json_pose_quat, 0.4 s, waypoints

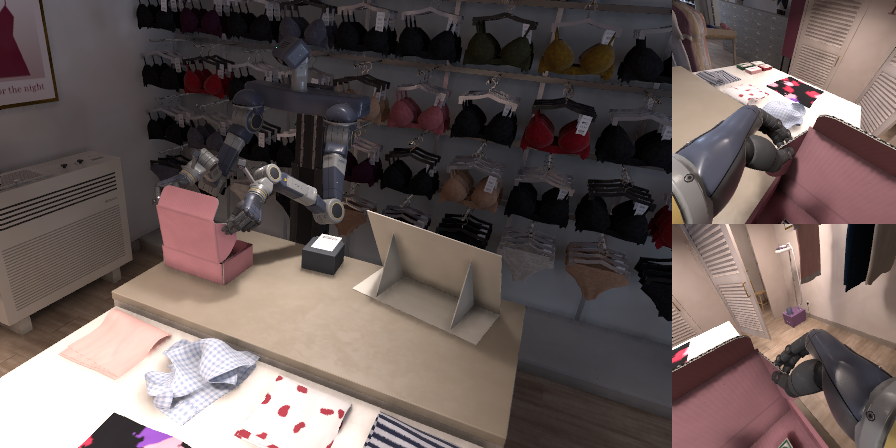R 672 -122 195, 65 41 -64, 58 -81 8, 0, tips 20 38 124, 26 53 126, 7 48 123, -10 43 56, -22 42 51. L 677 128 195, 63 -44 -64, -62 -78 -8, 0, tips 16 -39 124, 24 -54 125, 6 -50 124, -10 -43 55, -22 -42 51. Base. Camera 1718 936 820, -83 -36 -41, -43 90 7
{"right": {"position": [0.672, -0.122, 0.195], "rotation": [0.095, -0.856, -0.294, -0.415], "gripper": 0.000, "thumb": [0.020, 0.038, 0.124], "index": [0.026, 0.053, 0.126], "middle": [0.007, 0.048, 0.123], "ring": [-0.010, 0.043, 0.056], "little": [-0.022, 0.042, 0.051]}, "left": {"position": [0.677, 0.128, 0.195], "rotation": [0.106, 0.849, -0.314, 0.411], "gripper": 0.000, "thumb": [0.016, -0.039, 0.124], "index": [0.024, -0.054, 0.125], "middle": [0.006, -0.050, 0.124], "ring": [-0.010, -0.043, 0.055], "little": [-0.022, -0.042, 0.051]}, "base": [0.000, 0.000, 0.000]}

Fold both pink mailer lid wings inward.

{"right": {"position": [0.666, -0.105, 0.193], "rotation": [0.102, -0.850, -0.291, -0.426], "thumb": [0.016, 0.058, 0.116], "index": [0.020, 0.038, 0.119], "middle": [0.005, 0.043, 0.120], "little": [-0.021, 0.041, 0.052]}, "left": {"position": [0.672, 0.113, 0.195], "rotation": [0.108, 0.847, -0.306, 0.422], "gripper": 0.001, "thumb": [0.017, -0.059, 0.115], "index": [0.021, -0.044, 0.121], "middle": [0.005, -0.038, 0.119], "ring": [-0.011, -0.042, 0.056]}}
